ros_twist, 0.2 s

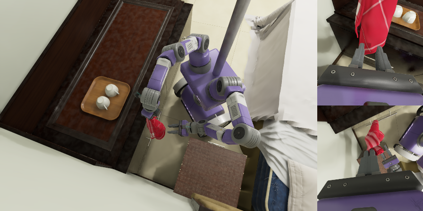R 500 148 541, 12 -2 -99, -82 -56 -9, 2. L 418 195 273, 78 -44 -44, -49 -87 0, 30. Camera 525 489 1478, -9 -37 -93, -90 42 -8

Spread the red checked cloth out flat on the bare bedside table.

right_twist: {linear: {x: 0.000, y: 0.000, z: 0.000}, angular: {x: -0.02, y: 0.00, z: 0.06}}
right_gripper: {position: 0.000}
left_twist: {linear: {x: 0.003, y: 0.005, z: -0.003}, angular: {x: 0.00, y: 0.00, z: 0.00}}
left_gripper: {position: 0.030}
